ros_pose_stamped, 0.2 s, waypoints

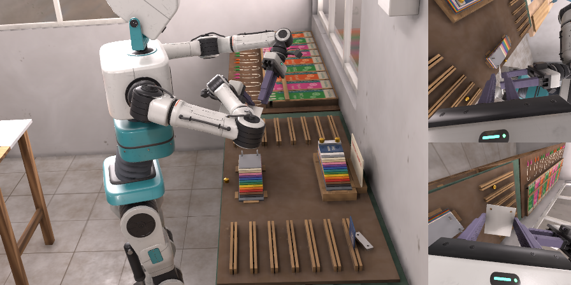R 430 60 183, 50 50 -71, 50 50 71, 79. L 499 75 229, -50 -50 -71, -50 -50 71, 22. Base. Camera -33 -1747 1039, 16 87 -46, 97 -21 -7
right_pose: {position: {x: 0.4305, y: 0.0604, z: 0.1832}, orientation: {x: 0.351, y: 0.854, z: 0.355, w: 0.145}}
right_gripper: {position: 0.0790}
left_pose: {position: {x: 0.4986, y: 0.0747, z: 0.2286}, orientation: {x: 0.854, y: -0.353, z: -0.146, w: 0.354}}
left_gripper: {position: 0.0220}
base: {forward: 0.0000, left: 0.0000, turn_left: 0.000}

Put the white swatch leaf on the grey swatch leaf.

right_pose: {position: {x: 0.4305, y: 0.0607, z: 0.1832}, orientation: {x: 0.351, y: 0.854, z: 0.355, w: 0.145}}
right_gripper: {position: 0.0690}
left_pose: {position: {x: 0.4983, y: 0.0741, z: 0.2286}, orientation: {x: 0.853, y: -0.353, z: -0.147, w: 0.354}}
base: {forward: 0.0000, left: 0.0000, turn_left: 0.069}
